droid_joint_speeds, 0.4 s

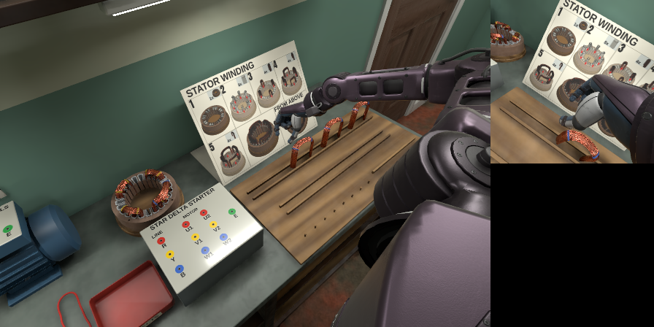R joints 103 110 -126 97 97 -28 5, 335 -504 141, 10 28 -95, 94 -34 0, 20, tips 13 17 105, 13 62 105, 5 37 62, -8 34 56, -18 33 50. Torso joints 738. Base. Camera 161 58 674, 32 -59 -74, -90 -43 -4

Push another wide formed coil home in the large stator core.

[0.27, 0.18, -0.21, -0.44, 0.53, -0.10, -0.68, 0.75, 0.000, 0.000, 0.000, 0.000, 0.000, 0.000, 0.000, 0.000, 0.000, 0.000, 0.000, 0.000, 0.000, 0.000, 0.000, -0.001, 0.000, 0.000, 0.000]
